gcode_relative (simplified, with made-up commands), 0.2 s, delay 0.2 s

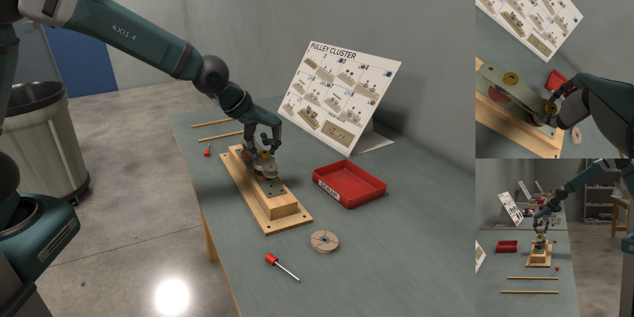R 324 -506 130, 0 0 -100, 44 -90 0, 16, tips 11 25 124, 20 68 126, 7 45 69. Base. Camera -323 -593 505, 84 20 -51, 19 -98 -7

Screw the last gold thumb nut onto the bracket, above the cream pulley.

G91 G1 X0.0 Y0.0 Z0.0 A0.0 B0.0 C0.0 S0.0
M100 (thumb) 6.6 7.3 -0.8
M100 (index) -4.5 -7.3 -2.4
